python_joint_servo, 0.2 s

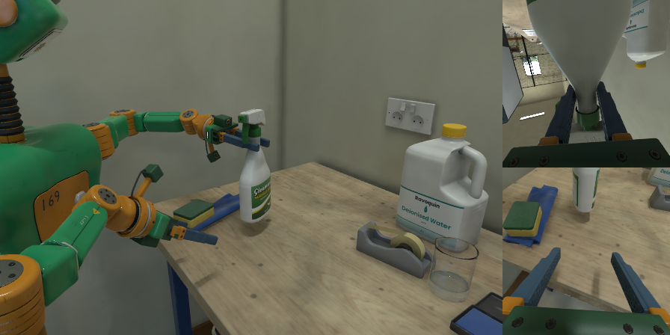R joints 84 27 -92 133 38 -54 -122, 329 106 95, 38 72 -58, 89 -46 0, 78. L joints 96 110 -94 118 152 -21 -64, 426 295 228, 89 -43 -11, 44 90 0, 30. Torso joints 794. Camera 572 -469 462, -20 92 -35, 98 21 -2
right.servo_j([1.458, 0.474, -1.601, 2.322, 0.669, -0.942, -2.127])
right.gripper.move(0.078)
left.servo_j([1.684, 1.925, -1.635, 2.054, 2.653, -0.359, -1.113])
left.gripper.move(0.030)
torso.move(0.794)

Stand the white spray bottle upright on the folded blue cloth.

right.servo_j([1.454, 0.475, -1.603, 2.327, 0.659, -0.946, -2.124])
left.servo_j([1.966, 2.010, -1.776, 1.874, 2.635, -0.728, -1.159])
left.gripper.move(0.000)
torso.move(0.795)
